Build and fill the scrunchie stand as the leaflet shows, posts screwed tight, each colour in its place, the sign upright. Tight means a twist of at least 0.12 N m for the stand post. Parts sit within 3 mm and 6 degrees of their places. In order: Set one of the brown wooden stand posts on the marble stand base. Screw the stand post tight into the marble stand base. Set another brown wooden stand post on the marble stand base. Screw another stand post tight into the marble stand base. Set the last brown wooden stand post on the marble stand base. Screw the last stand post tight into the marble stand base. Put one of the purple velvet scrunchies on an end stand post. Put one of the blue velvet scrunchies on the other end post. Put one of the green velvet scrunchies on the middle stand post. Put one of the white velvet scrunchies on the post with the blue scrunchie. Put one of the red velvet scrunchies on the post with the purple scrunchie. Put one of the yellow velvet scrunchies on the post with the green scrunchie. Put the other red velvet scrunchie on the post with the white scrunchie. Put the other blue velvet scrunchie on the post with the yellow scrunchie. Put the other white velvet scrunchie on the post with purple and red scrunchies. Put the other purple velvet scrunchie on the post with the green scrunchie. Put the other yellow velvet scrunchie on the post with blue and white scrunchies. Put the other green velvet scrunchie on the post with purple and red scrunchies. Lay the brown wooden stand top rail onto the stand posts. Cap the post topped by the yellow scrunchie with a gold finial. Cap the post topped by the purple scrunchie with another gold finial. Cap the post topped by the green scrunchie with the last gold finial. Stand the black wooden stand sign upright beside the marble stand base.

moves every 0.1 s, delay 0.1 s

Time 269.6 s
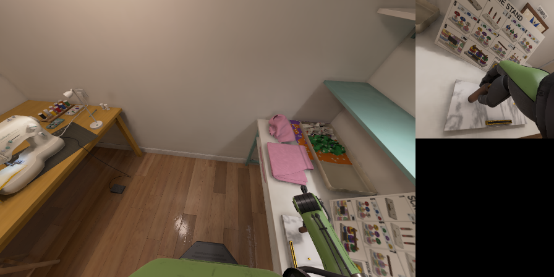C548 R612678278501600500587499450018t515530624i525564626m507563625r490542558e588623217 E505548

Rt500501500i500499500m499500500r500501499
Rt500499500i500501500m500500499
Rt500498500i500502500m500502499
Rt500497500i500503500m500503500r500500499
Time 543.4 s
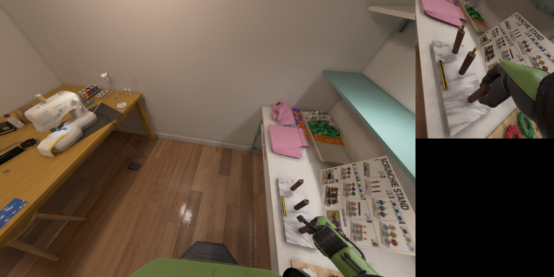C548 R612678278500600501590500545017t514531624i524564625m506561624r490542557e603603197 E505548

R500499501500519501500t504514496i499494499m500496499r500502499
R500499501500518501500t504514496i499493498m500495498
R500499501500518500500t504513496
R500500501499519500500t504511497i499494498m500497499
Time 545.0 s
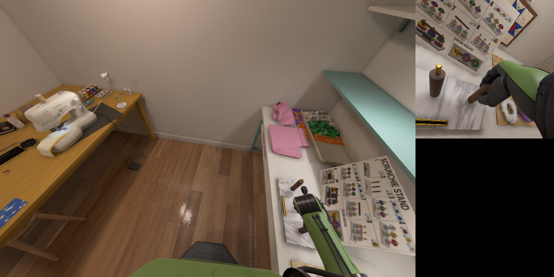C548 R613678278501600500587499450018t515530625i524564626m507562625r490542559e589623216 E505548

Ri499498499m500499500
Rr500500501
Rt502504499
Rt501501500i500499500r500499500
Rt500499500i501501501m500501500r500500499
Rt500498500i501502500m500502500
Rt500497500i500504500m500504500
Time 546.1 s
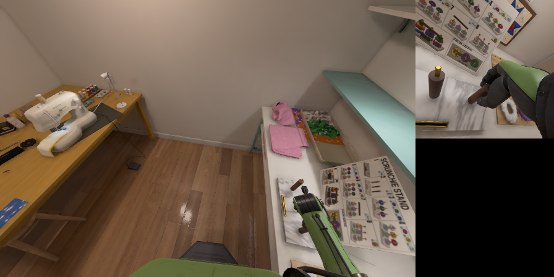C548 R613678278501600500586499450033t515522625i524571626m507570625r490541561e588623216 E505548

Rt500499500r500500504
Rr500500502
hold
R500500500500499500500r500500501
R500500500500496500500
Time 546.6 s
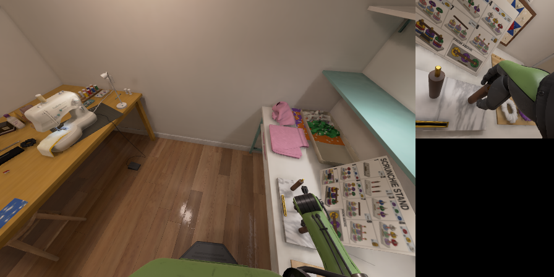C548 R613678278501600500586499450039t515520625i524574626m507574625r490541565e588623216 E505548

R500500500500492501500
R500500500500487501500
R500499500501483501500
R500500499501481501500
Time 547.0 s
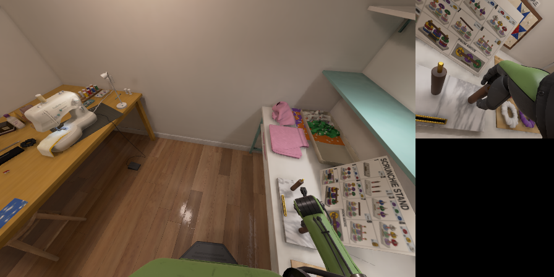C548 R613678278500600500593500463039t515520625i524574626m507574625r490541566e590621212 E505548

R500500500500480501500
R500500500500480501500
R500500500500480500500
R499500500500480500500
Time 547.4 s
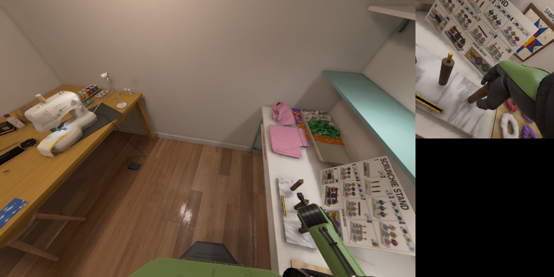C548 R613678278499600500600501491039t515520625i524574626m507574625r490541566e594616205 E505548

R499500500501480500500
R499500500501480500500
R500500500500480500500
R500500500500480499500
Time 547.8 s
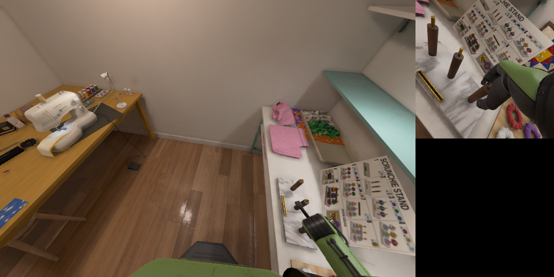C548 R613678278499600501598501521039t515520625i524574626m507574625r490541566e599609200 E505548

R500501500500480500500
R499500500501480500500
R499500500501480500500
R499500500500480500500
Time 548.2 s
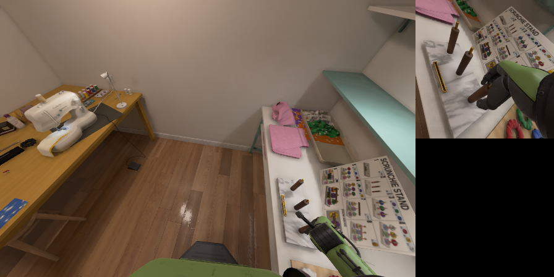C548 R612678278500600501587500549039t515520625i524574626m507574625r490541566e605600197 E505548

R500500500500480500500
R500500500500480500500
R500500500500481500500
R500500500500481500500
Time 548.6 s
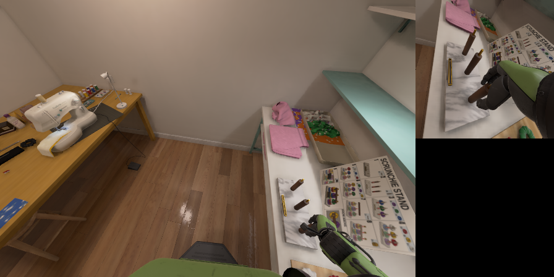C548 R612678278500600501569500572039t515520625i524574626m507574625r490541566e611591197 E505548

R500500500500480500500
R500500500500480500500
R500500500500480501500
R500499500500480501500
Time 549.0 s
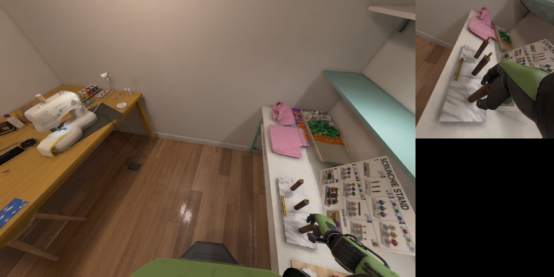C548 R612678278500600500545500589039t515520625i524574626m507574625r490541566e616583200 E505548

R500499500500480500500
R500500500500480500500
R500499500501481500500
R500499499501485500500
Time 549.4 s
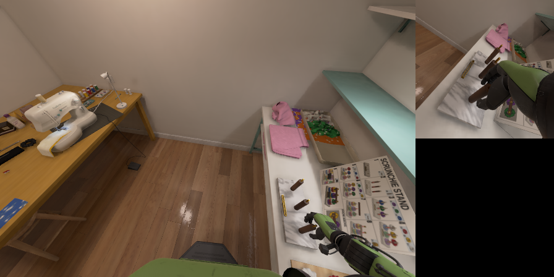C548 R612678278499600500517500599039t515520625i524574626m507574625r490541566e620577204 E505548

R500499500501490500500
R499500500501495500500
hold
hold
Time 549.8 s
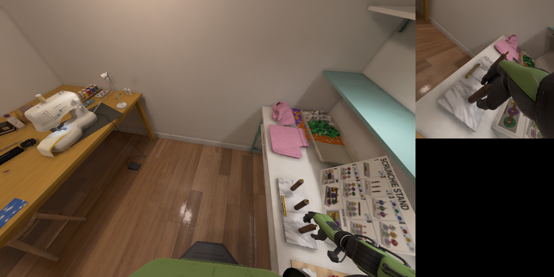C548 R612678277499600501504499600039t515520625i524574626m507574625r490541566e621576205 E505548

hold
Rt500507500i500491500m500492500
Ri500488500m500489500
R501500500500503500500i500494500
